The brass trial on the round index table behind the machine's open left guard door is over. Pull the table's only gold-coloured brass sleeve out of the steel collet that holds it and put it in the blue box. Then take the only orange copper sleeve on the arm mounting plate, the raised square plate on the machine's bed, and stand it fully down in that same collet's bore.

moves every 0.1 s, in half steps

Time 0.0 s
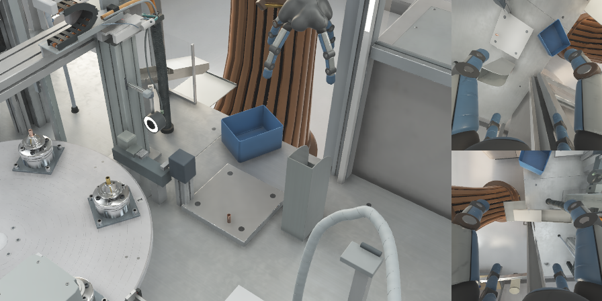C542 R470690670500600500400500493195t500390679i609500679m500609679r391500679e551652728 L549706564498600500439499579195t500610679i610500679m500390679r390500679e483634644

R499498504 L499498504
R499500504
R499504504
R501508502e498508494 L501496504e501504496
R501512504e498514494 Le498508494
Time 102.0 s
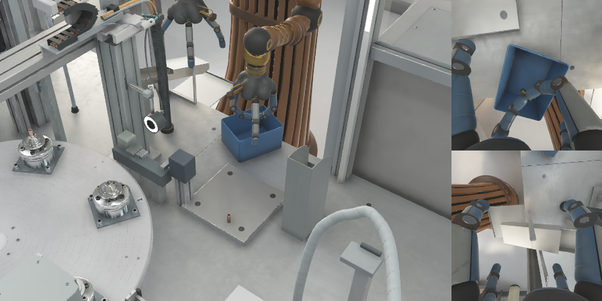C542 R470762670500600500400500493195t500390679i609500679m500609679r391500679e554705730 L522795609498600497400498497004t500511662i631500668m500488663r368500667e571753700

L498542501511494495500
L499538502
L501536504
L501536504
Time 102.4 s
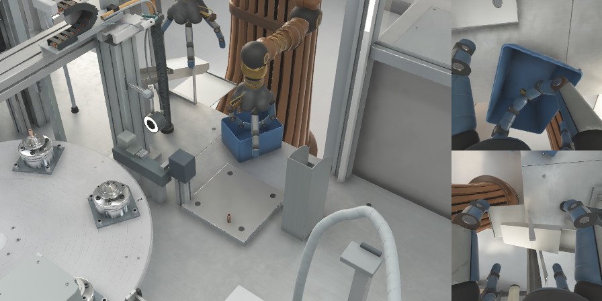C542 R470762670500600500400500493195t500390679i609500679m500609679r391500679e554705731 L522804609500600501400500495004t500511662i631500668m500488663r368500667e570753699

L499536502
L499536502
L501536502
L501536502
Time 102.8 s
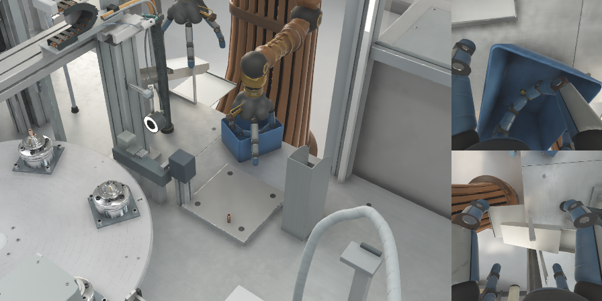C542 R470762670500600500400500493195t500390679i609500679m500609679r391500679e554705730 L522813609500600501400500495004t500511662i631500668m500488663r368500667e571753700

L501530502
L501520504
L499508504
hold
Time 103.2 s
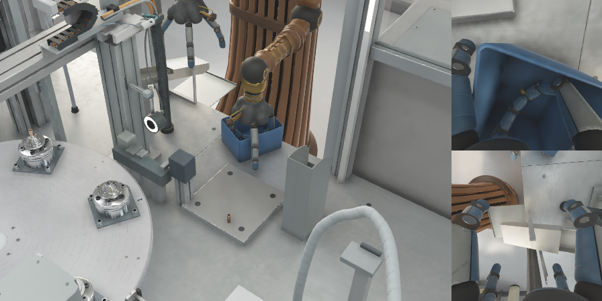C542 R470762670500600500400500493195t500390679i609500679m500609679r391500679e554705731 L522816609500600500400500495004t500511662i631500668m500488663r367500667e571753701

L501500502i502500498r498499498
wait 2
Li504500497r497499498
Lt500499499i501500499m500502499r499500499
Lt500501500i499500501m500501500r501500501
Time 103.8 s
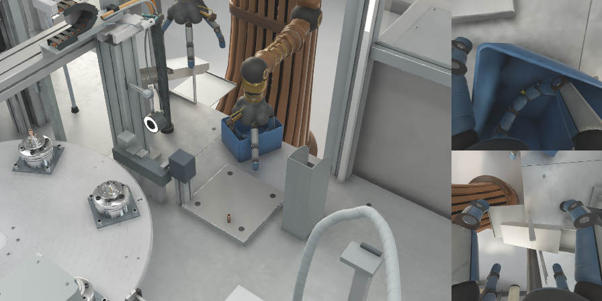C542 R470762670500600500400500493195t500390679i609500679m500609679r391500679e554705730 L522817609500600500400500495004t500511662i634500665m500488663r364499664e571753701

Lm500499500
Lt500502500m500498500
Lt500503500m500496500
Lt500503500m500496500
